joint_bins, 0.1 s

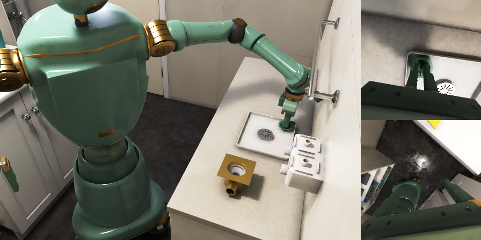R joints -14 126 27 116 -88 86 -166, 445 -330 230, 0 0 -100, 0 -100 0, 110. L joints -22 86 18 78 116 -86 48, 375 649 29, 0 0 -100, 60 -80 0, 14. Torso joints 232. Camera 1015 -121 781, -70 34 -63, 44 90 -1

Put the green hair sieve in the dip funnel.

128 128 128 128 128 128 128 255 128 128 127 127 128 129 127 33 128
